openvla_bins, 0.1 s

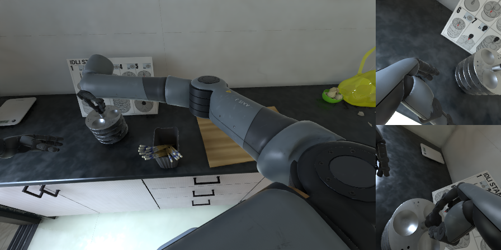R -376 -77 658, -1 63 77, -88 -37 30, 13, tips 16 25 123, 25 65 125, 6 44 72, -13 40 64. L -499 77 593, 81 25 54, 52 14 -84, 96, tips 17 13 122, 29 -106 123, 6 -107 125, -18 -107 121. Camera 655, 0 -64 -77

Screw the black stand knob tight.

128 128 128 128 130 130 0 128 128 128 128 128 128 128 128 127 128 128 127 128 128 128 128 128 128 255 128 128 128 128 128 128 128 128 128 128 128 128
